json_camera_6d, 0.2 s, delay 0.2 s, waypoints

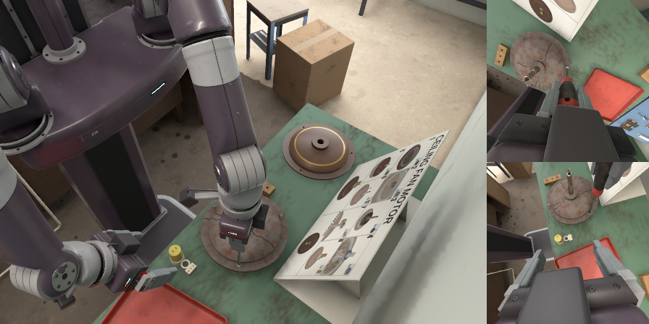R -173 177 691, 39 15 91, 73 54 -41, 94. L -4 143 714, 0 60 80, -27 77 -58, 33. Base. Camera 865, 0 -60 -80
{"right": {"position": [-0.173, 0.177, 0.691], "rotation": [0.553, -0.827, -0.101, 0.734, 0.542, -0.409], "gripper": 0.094}, "left": {"position": [-0.004, 0.143, 0.714], "rotation": [0.963, 0.215, -0.164, -0.271, 0.771, -0.576], "gripper": 0.033}, "base": [0.000, 0.000, 0.000]}

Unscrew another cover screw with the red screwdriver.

{"right": {"position": [-0.173, 0.177, 0.691], "rotation": [0.553, -0.827, -0.097, 0.735, 0.540, -0.410], "gripper": 0.094}, "left": {"position": [-0.006, 0.145, 0.712], "rotation": [0.627, 0.624, -0.467, -0.779, 0.502, -0.375], "gripper": 0.023}, "base": [0.000, 0.000, 0.000]}
